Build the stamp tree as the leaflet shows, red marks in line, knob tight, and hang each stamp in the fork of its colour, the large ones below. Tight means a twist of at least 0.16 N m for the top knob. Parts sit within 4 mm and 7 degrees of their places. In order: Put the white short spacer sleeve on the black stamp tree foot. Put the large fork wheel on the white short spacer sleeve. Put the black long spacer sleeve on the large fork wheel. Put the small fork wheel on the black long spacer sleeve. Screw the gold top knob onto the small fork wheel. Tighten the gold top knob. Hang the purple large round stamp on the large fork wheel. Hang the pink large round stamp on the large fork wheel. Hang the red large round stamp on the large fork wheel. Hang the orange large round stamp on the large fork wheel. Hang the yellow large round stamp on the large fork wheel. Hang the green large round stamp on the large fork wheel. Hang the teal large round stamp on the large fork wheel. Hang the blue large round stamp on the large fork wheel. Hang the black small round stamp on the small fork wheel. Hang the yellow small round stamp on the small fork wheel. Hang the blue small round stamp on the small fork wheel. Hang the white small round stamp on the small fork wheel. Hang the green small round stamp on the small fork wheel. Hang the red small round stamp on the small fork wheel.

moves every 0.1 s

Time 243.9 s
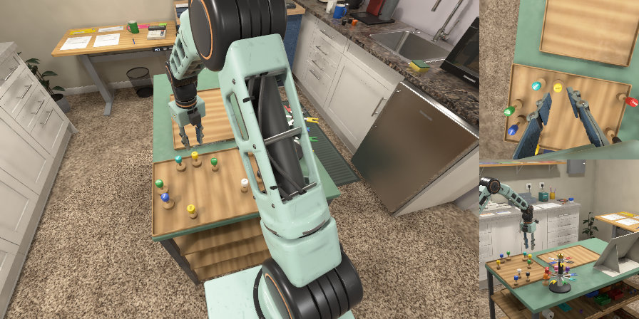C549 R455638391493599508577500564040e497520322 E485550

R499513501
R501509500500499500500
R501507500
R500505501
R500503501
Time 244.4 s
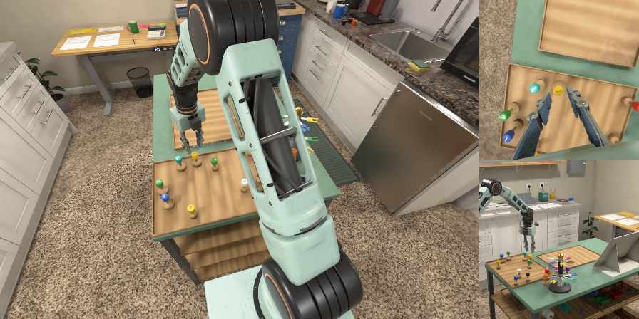C549 R455643391493599507576500565040e496522324 E485550

hold
hold
hold
R499503501
R497507501
R497512501501501500500
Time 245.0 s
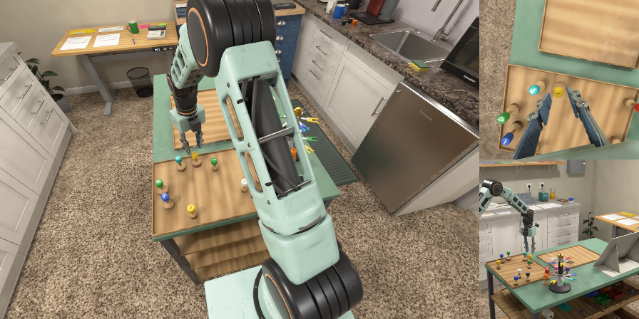C549 R454645392493599508576500564040e495523325 E485550

R497515501
R499517500
R500516500
R500512500
R499508500
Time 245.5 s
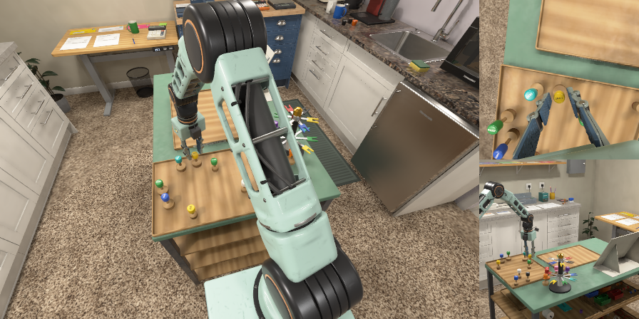C549 R454653392493599508577500564040e493527328 E485550

hold
hold
R500500500500500501481
hold
R500500500500500500500
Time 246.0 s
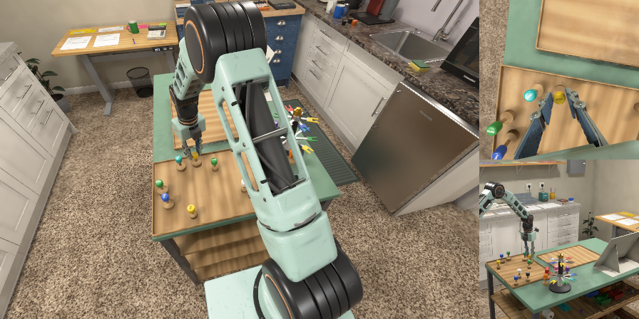C549 R454653392492599508577500564026e493527328 E485550

hold
hold
hold
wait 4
R500493500
R499485500
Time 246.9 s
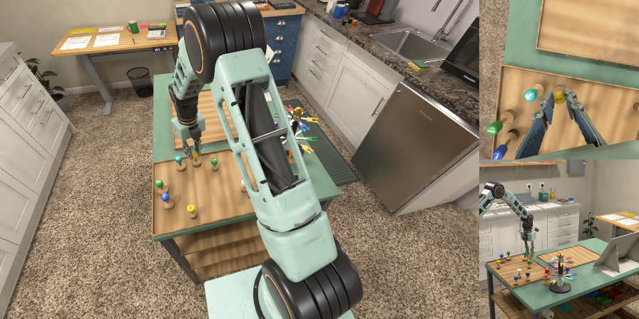C549 R454652392493599508577500564025e493527328 E485550

R499476500
R499471499
R501465500
R506462500
R519470495
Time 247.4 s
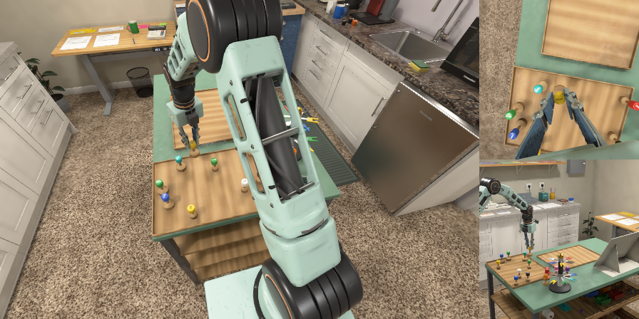C549 R454636392493599509577500564025e497520322 E485550

R532482490
R540492487
R542497487
R543499488
R544499489
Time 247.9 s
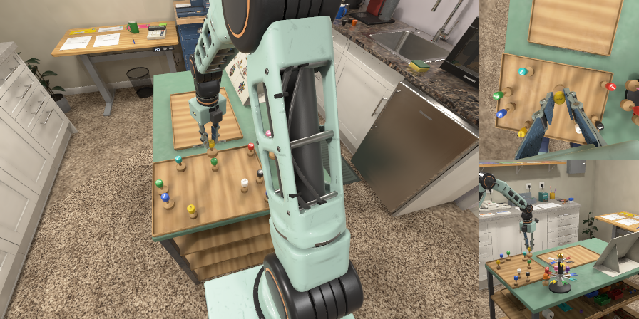C549 R475630385492599509577500564025e509510313 E485550

R542499488
R541499488
R541498489
R542498489499500499500
R543497489
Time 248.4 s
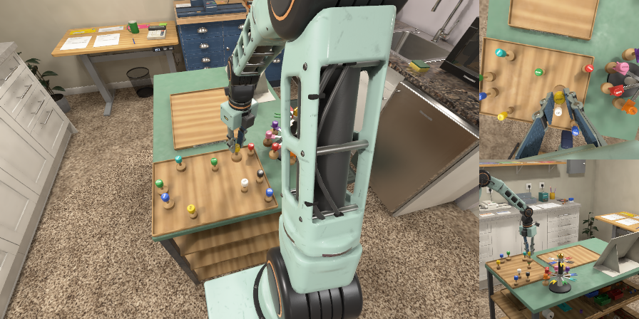C549 R496630380492599509577500564025e518505306 E485550

R543497488
R541498488
R540500488
R542501489
R544501490
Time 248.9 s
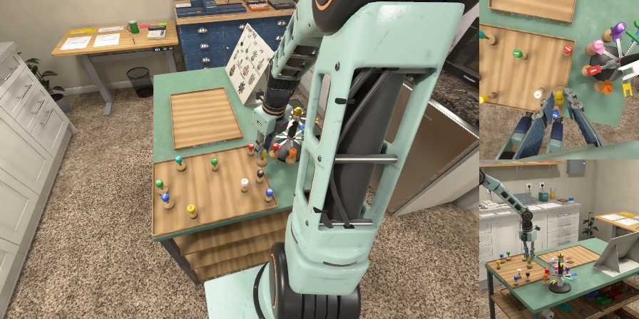C549 R521629373493599508577500564025e526503300 E485550

R543500492
R542499494
R543499497
R544500501
R543501503
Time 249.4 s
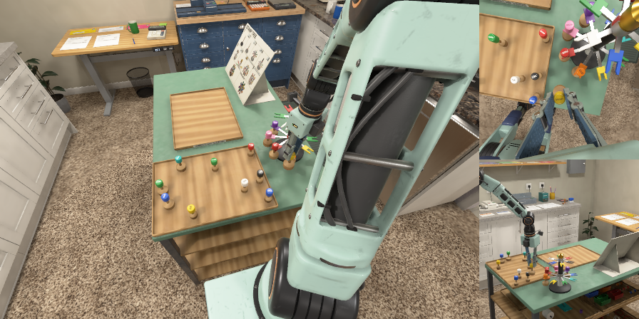C549 R542629370493599508577501564025e532503300 E485550

R544501503
R543503505
R542506509
R537510518
R532513525
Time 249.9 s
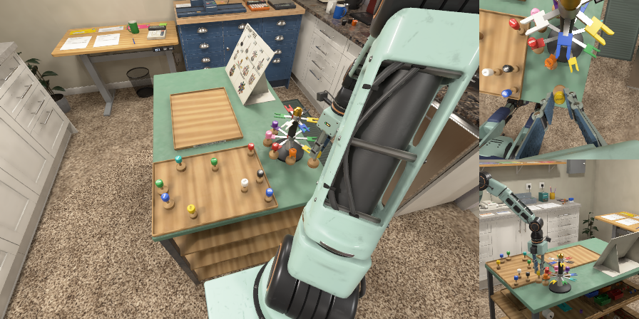C549 R567631375492599508577501564025e542508308 E485550

R523517524
R515520520
R507521516
R500518513
R495511511
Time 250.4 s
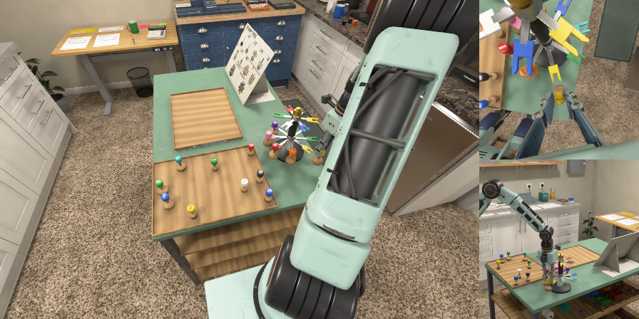C549 R574641385493599507577501564025e548517319 E485550

R493505509
R493501508
R495501506
R497501504
R498501503
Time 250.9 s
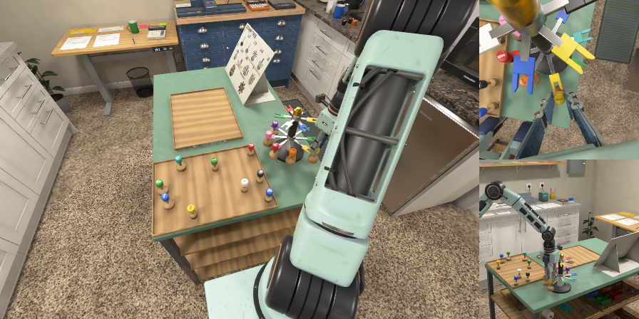C549 R572643389493599508577500564025e547518322 E485550

hold
hold
hold
hold
R499501500
R498502501
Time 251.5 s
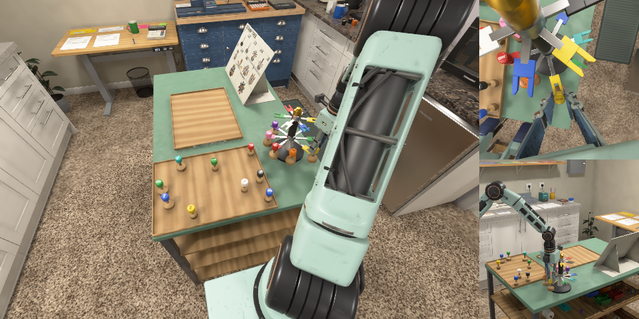C549 R571644390493599508577500564025e547519322 E485550

R497502502
R497501503
R497500503
R496500504
R496500504
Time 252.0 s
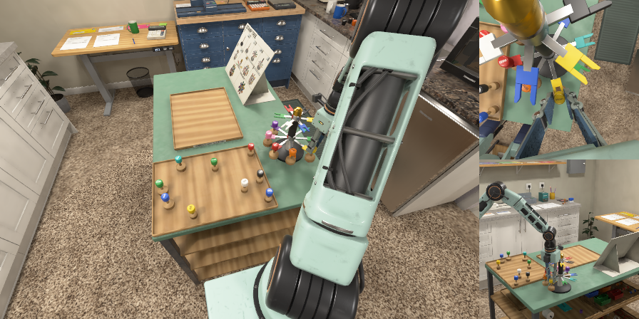C549 R569644392493599508577500564025e546519323 E485550

R496500504
R496501504
R496501504
R497502503
R498503502
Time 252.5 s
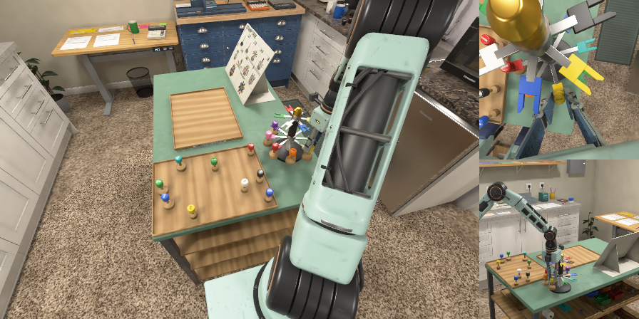C549 R567645393493599508577500564025e545520325 E485550

hold
R499501500
hold
hold
R500500500500499500515
hold
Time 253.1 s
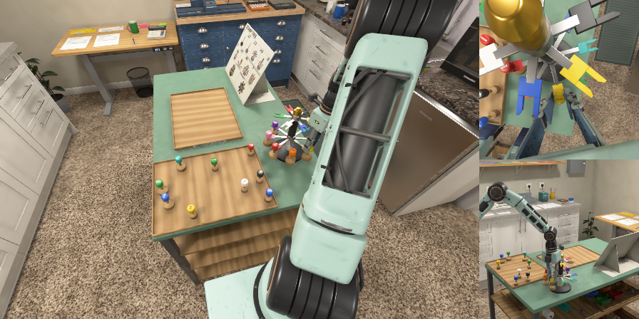C549 R567645394493599508577500564027e545520325 E485550

hold
hold
hold
hold
R504495496
R507490491
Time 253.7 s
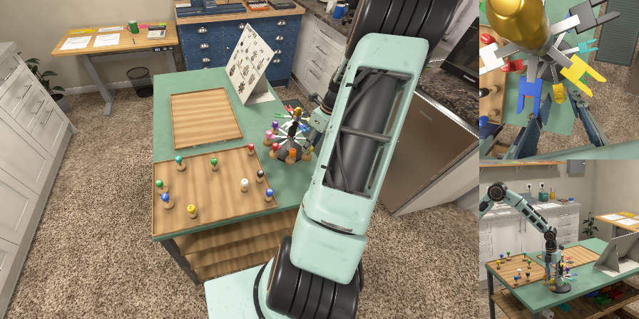C549 R567644393493599508576500565040e546520324 E485550

R511486486
R511483483
R501482476500498500500
R488484471500496500500
R475488471499494500500
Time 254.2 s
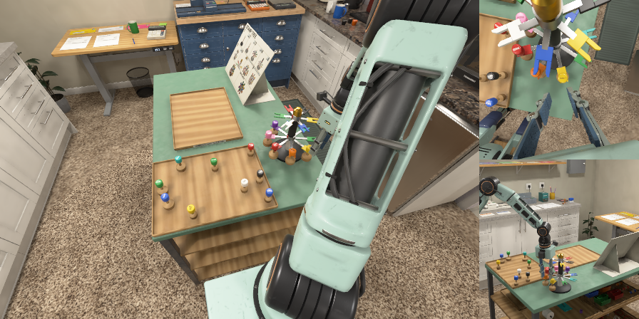C549 R569636382493599509574500567040e544512314 E485550

R468493475499493500500
R464495475499493500500
R463495473499493500500
R462495475499493500500
R461497480500494501500
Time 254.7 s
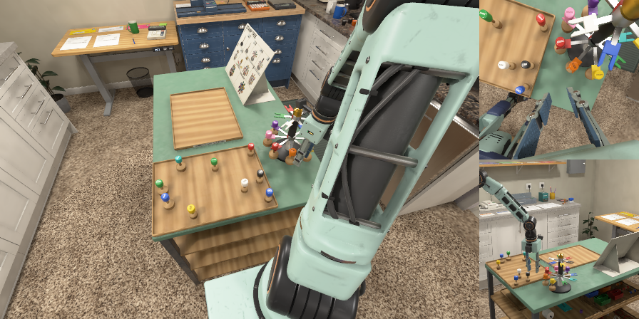C549 R550633368493599507565499576040e535504301 E485550

R458498488500494501500
R455499494499493501500
R455500497499493500500
R456501498499494500500
R456501498500494501500
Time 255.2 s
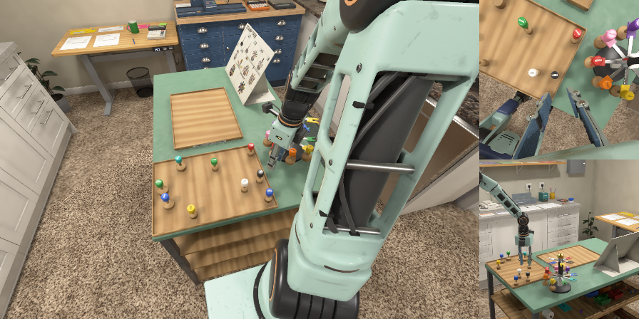C549 R526632364492599506556500583040e528501297 E485550

R455501498500494501500
R455500498500494501500
R454501498500493500500
R457501498500494500500
R457501498500494501500
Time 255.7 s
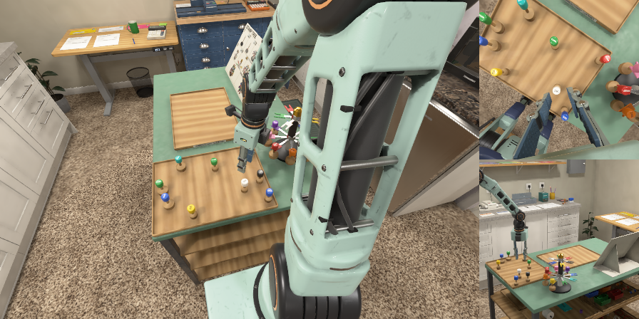C549 R501633362491600505545500589040e522502298 E485550

R457501498500494501500
R456501499500493501500
R456501499500493501500
R456501499500494500500
R456502498500494500500
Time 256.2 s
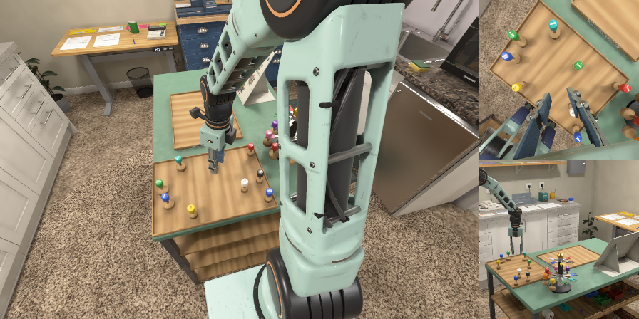C549 R477633362491599503534500594040e515504303 E485550

R455502498500494501500
R454501497500494501500
R454500496500493501500
R454500496500493501500
R456501497500494500500
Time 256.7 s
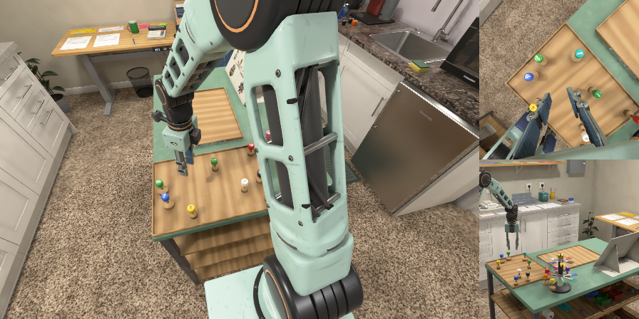C549 R453634360490599502523501597040e505508309 E485550

R456501498500494500500
R457500497500494501500
R461501498501494501500
R467504499501495501500
R476510499500497501500
